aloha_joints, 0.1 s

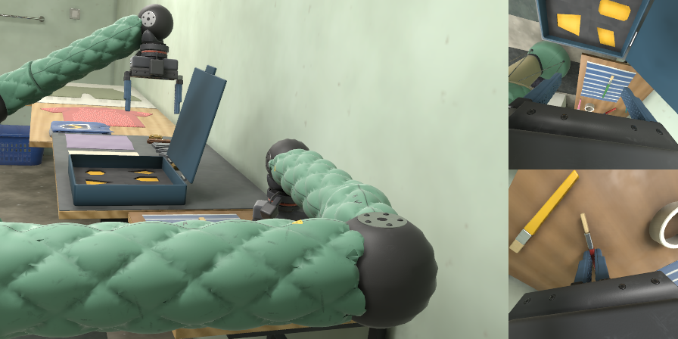R joints 96 24 -92 101 -85 89 20, 737 72 27, 0 0 -100, -83 55 -1, 8. L joints 93 78 -61 109 112 -114 -56, 597 536 252, -2 -21 -98, 100 -9 0, 110. Torso joints 481. Camera 215 -846 476, 43 87 -24, 90 -41 11
[1.627, 1.359, -1.071, 1.899, 1.959, -1.987, -0.981, 1.00, 1.668, 0.418, -1.598, 1.761, -1.490, 1.545, 0.357, 0.07, 0.481]

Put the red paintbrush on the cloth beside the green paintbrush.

[1.627, 1.359, -1.071, 1.899, 1.959, -1.987, -0.981, 1.00, 1.688, 0.406, -1.590, 1.763, -1.491, 1.558, 0.354, 0.07, 0.481]
